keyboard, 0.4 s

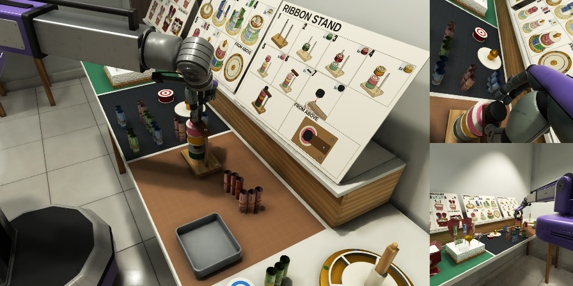R -51 456 723, -1 100 0, 4 0 100, 41, tips 15 20 122, 24 76 123, 6 77 123, -8 29 70, -18 30 62. Base. Camera 616, 0 61 79, 100 0 0

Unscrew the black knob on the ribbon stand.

> e47 index 0 -2 0 middle 0 -2 0 ring 1 1 4 little 0 1 6
